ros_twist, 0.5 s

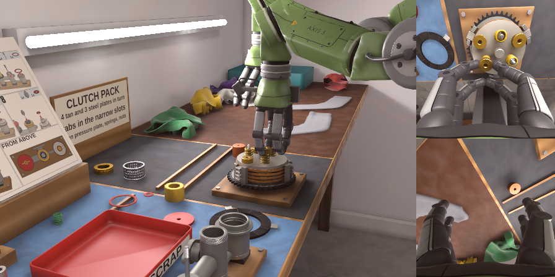R 416 -336 141, 0 0 -100, 63 78 0, 126, tips 18 -74 147, 18 74 146, -18 74 146, -18 -74 147. L 343 -25 104, 0 0 -100, -20 -98 0, 17, tips 18 17 146, 18 -17 146, -18 -6 142, -18 6 142. Base. Camera 247 833 391, 25 -92 -29, -96 -26 -1

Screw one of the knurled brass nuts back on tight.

right_twist: {linear: {x: 0.000, y: 0.000, z: 0.000}, angular: {x: 0.00, y: 0.00, z: 0.00}}
right_gripper: {position: 0.126}
right_thumb: {thumb_x: 0.000, thumb_y: 0.000, thumb_z: 0.000}
right_index: {index_x: 0.000, index_y: 0.000, index_z: 0.000}
right_middle: {middle_x: 0.000, middle_y: 0.000, middle_z: 0.000}
right_ring: {ring_x: 0.000, ring_y: 0.000, ring_z: 0.000}
left_twist: {linear: {x: 0.011, y: 0.018, z: -0.001}, angular: {x: -0.01, y: 0.00, z: -1.21}}
left_gripper: {position: 0.003}
left_thumb: {thumb_x: 0.000, thumb_y: 0.000, thumb_z: 0.000}
left_index: {index_x: 0.000, index_y: 0.000, index_z: 0.000}
left_middle: {middle_x: 0.000, middle_y: 0.000, middle_z: 0.000}
left_ring: {ring_x: 0.000, ring_y: 0.000, ring_z: 0.000}
cmd_vel: {linear: {x: 0.000, y: 0.000}, angular: {z: 0.000}}
